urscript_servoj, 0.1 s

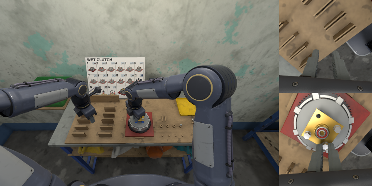R joints -30 46 1 94 -23 53 99, 444 16 112, 0 1 -100, -79 -61 -1, 9. L joints 23 19 28 109 -34 60 -22, 413 246 163, 0 0 -100, -71 -70 0, 24. Torso joints 588. Base. Camera 54 0 723, 70 -1 -72, -1 -100 0
servoj([-0.5239, 0.7983, 0.0241, 1.6382, -0.3977, 0.9225, 1.7317]) # right
rq_move(234) # right
servoj([0.4002, 0.3346, 0.4941, 1.9103, -0.5950, 1.0458, -0.3888]) # left
rq_move(200) # left
set_torso([0.588])
set_base([0.000, 0.000, 0.0000])

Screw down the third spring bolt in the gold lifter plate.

servoj([-0.5765, 0.8026, -0.0525, 1.6372, -0.3351, 0.9059, 1.9722]) # right
rq_move(255) # right
set_base([0.000, 0.000, -0.0001])
